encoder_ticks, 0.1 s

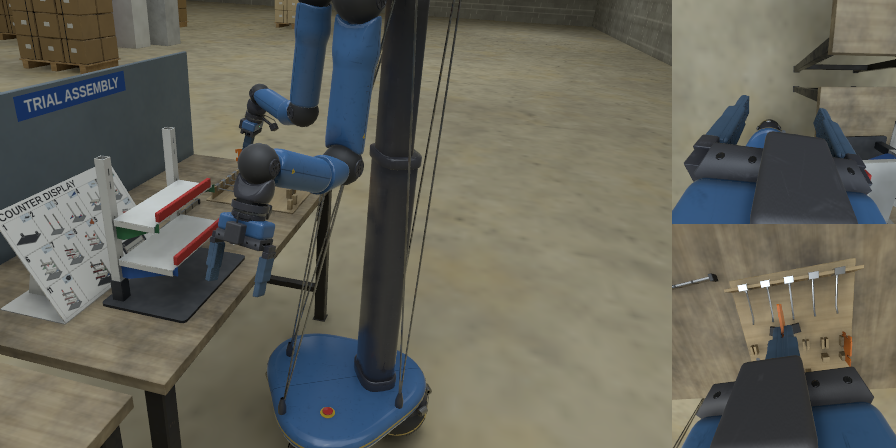R joints 72 3 92 12 -86 -44, 246 -592 910, 24 -8 -97, -47 -88 -4, 3. L joints 45 0 112 0 -92 6, 378 512 1007, 24 25 -94, 77 -64 3, 94. Torso joints 832. Base. Camera 436 1386 1537, -25 -87 -42, -97 25 4
2872,2080,3098,2180,1067,1547,3,2556,2045,3324,2043,1005,2113,94,832,0,0,2048

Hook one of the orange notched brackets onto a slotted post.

2781,2089,3128,2163,1029,1635,0,2556,2045,3324,2043,1005,2113,94,832,0,0,2048
